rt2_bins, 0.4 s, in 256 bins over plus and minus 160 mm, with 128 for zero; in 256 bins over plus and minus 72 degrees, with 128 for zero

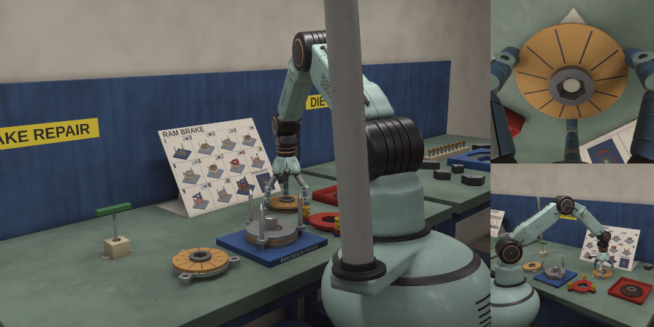R 478 -326 31, -1 0 -100, 99 15 -1, 125, tips 0 -72 148, 61 35 147, -60 34 148. Base. Camera -452 895 491, 66 -72 -21, -74 -67 -3

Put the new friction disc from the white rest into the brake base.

0 119 143 186 128 128 128 58 128 128 128 128 128 128 128 128 128 128 128 128
